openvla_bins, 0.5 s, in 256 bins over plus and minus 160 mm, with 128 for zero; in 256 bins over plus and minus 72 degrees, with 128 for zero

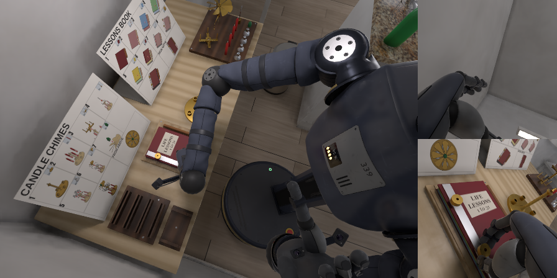R -94 99 866, -5 37 93, -22 -91 35, 17, tips 14 31 124, 24 62 125, 6 62 125, -10 42 56, -22 42 51. L 128 94 270, -26 -87 -43, -15 -40 90, 96, tips 15 12 123, 21 -106 124, 4 -106 125, -13 -107 122, -28 -104 102. Camera 898, 6 -37 -93

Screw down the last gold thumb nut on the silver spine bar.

127 128 128 133 92 37 67 128 125 128 128 131 128 128 132 128 128 128 128 128 128 128 128 128 128 128 128 128 255 128 128 128 128 128 128 128 128 128 128 128 128 128 128 128
